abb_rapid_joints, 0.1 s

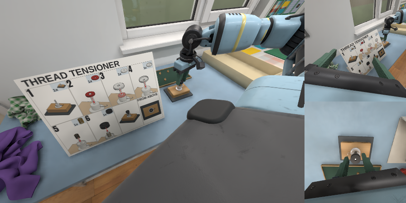R joints 11 104 18 113 -80 80 -149, 424 -461 853, -1 0 -100, 7 100 0, 39. L joints 89 56 -15 143 -97 65 3, 422 147 1109, 59 -76 -28, -79 -47 -38, 110. Torso joints 305. Base. Head -42 50. Camera 203 -52 1201, 48 -43 -76, -67 -74 0
T_ROB_R: MoveAbsJ [10.9,104.4,17.6,113.0,-79.7,80.1,-148.8], vmax, fine, tool0;
T_ROB_R: g_MoveTo 38.8;
T_ROB_L: MoveAbsJ [89.3,56.5,-14.9,143.3,-96.8,64.5,3.2], vmax, fine, tool0;
T_ROB_L: g_MoveTo 110.0;
Set_torso [304.6];
Set_base [0.0,0.0,0.0];
Set_head [-42.1,49.9];

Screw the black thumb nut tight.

T_ROB_R: MoveAbsJ [11.5,104.8,16.7,112.9,-79.3,79.6,-135.1], vmax, fine, tool0;
T_ROB_R: g_MoveTo 23.8;
T_ROB_L: MoveAbsJ [89.4,56.4,-15.0,143.3,-96.8,64.6,3.3], vmax, fine, tool0;
Set_head [-41.9,49.9];
